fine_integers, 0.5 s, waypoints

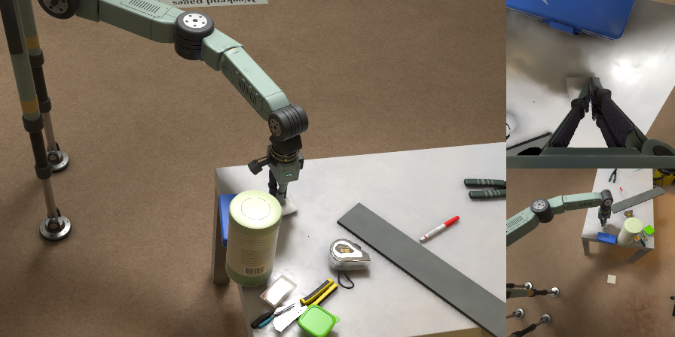R 698 -520 479, 0 -2 -100, -15 99 -2, 2. Camera 311 -1668 1800, 19 68 -71, 98 -19 7
69785,-52011,47897,-2404,31307,-303,178

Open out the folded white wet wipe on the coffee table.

69955,-52770,55107,-2361,31319,-475,0
